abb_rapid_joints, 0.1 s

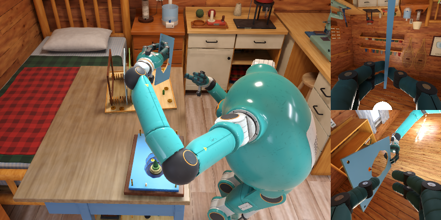R joints 18 2 14 131 -59 64 40, 356 -105 1071, 20 77 60, -98 11 18, 20, tips 0 -19 146, 12 18 147, -12 18 147. L joints 91 106 -37 116 6 42 28, 400 135 1316, 15 -99 0, 99 15 0, 0, tips 0 9 144, 12 -7 145, -12 -7 146. Torso joints 414. Base. Camera -21 974 1765, 34 -71 -62, -90 -43 0
T_ROB_R: MoveAbsJ [18.0,1.9,13.9,131.3,-59.4,64.2,40.4], vmax, fine, tool0;
T_ROB_R: g_MoveTo 19.8;
T_ROB_R: Set_thumb [0.0,-18.9,145.9];
T_ROB_R: Set_index [11.5,17.9,146.6];
T_ROB_R: Set_middle [-11.5,18.2,146.8];
T_ROB_L: MoveAbsJ [90.6,105.9,-37.2,116.4,6.4,41.8,28.1], vmax, fine, tool0;
T_ROB_L: g_MoveTo 0.0;
T_ROB_L: Set_thumb [0.0,9.0,144.4];
T_ROB_L: Set_index [11.5,-6.6,145.4];
T_ROB_L: Set_middle [-11.5,-7.3,146.2];
Set_torso [413.9];
Set_base [0.0,0.0,0.0];

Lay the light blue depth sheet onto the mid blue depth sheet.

T_ROB_R: g_MoveTo 19.9;
T_ROB_R: Set_thumb [0.0,-19.2,145.9];
T_ROB_R: Set_index [11.5,17.7,146.6];
T_ROB_R: Set_middle [-11.5,18.1,147.0];
T_ROB_L: MoveAbsJ [90.3,107.1,-35.7,113.2,10.5,50.1,27.0], vmax, fine, tool0;
T_ROB_L: Set_thumb [0.0,-12.9,132.0];
T_ROB_L: Set_index [11.5,9.5,137.4];
T_ROB_L: Set_middle [-11.5,10.2,136.9];
Set_base [0.1,-0.1,0.0];
